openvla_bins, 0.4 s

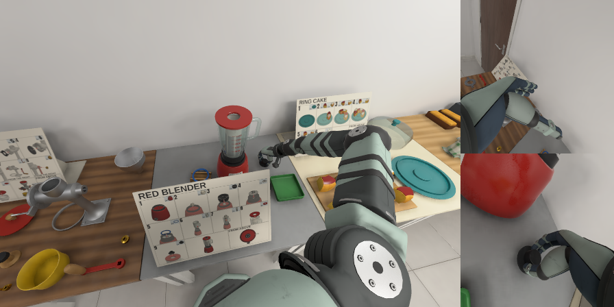R 178 41 873, -1 65 76, -66 -57 49, 27, tips 13 20 104, 20 59 104, 4 60 105, -8 36 47. L -440 -126 131, 41 -42 81, 90 2 -44, 81, tips 13 10 103, 18 -89 104, 3 -89 105, -11 -90 102. Base. Head -28 49. Camera 708, 0 -66 -75

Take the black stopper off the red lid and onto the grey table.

128 128 128 128 128 128 176 128 115 128 128 137 128 129 140 128 128 126 133 128 128 128 128 128 128 255 128 128 128 128 128 128 128 128 128 128 128 128 128 128 128 128 128
